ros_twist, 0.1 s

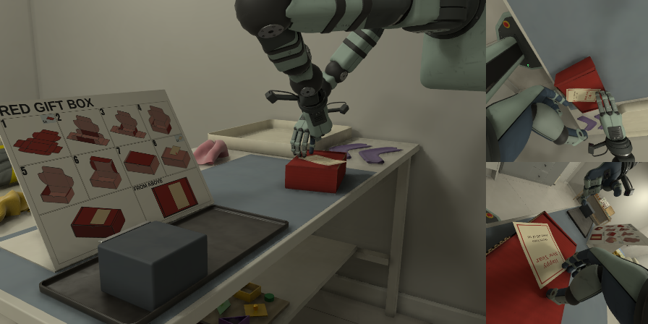R 484 -42 857, 2 2 -100, -19 98 2, 44, tips 15 9 105, 18 65 106, 4 67 106, -11 66 102. L 390 73 962, 58 -80 -13, 38 13 91, 36, tips 12 -6 104, 12 -72 105, 5 -37 62, -8 -34 55. Base. Camera -220 1002 1123, 66 -72 -23, -74 -67 1

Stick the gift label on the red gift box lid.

right_twist: {linear: {x: 0.000, y: 0.000, z: 0.000}, angular: {x: 0.00, y: 0.00, z: 0.00}}
right_gripper: {position: 0.037}
right_thumb: {thumb_x: -0.012, thumb_y: 0.066, thumb_z: -0.006}
right_index: {index_x: -0.006, index_y: -0.032, index_z: -0.006}
right_middle: {middle_x: -0.010, middle_y: -0.033, middle_z: -0.011}
right_ring: {ring_x: 0.000, ring_y: 0.000, ring_z: 0.000}
left_twist: {linear: {x: 0.000, y: 0.000, z: 0.000}, angular: {x: 0.00, y: 0.00, z: 0.00}}
left_gripper: {position: 0.036}
left_thumb: {thumb_x: 0.000, thumb_y: 0.000, thumb_z: 0.000}
left_index: {index_x: 0.000, index_y: 0.000, index_z: 0.000}
left_middle: {middle_x: 0.000, middle_y: 0.000, middle_z: 0.000}
left_ring: {ring_x: 0.000, ring_y: 0.000, ring_z: 0.000}
cmd_vel: {linear: {x: 0.000, y: 0.000}, angular: {z: 0.00}}
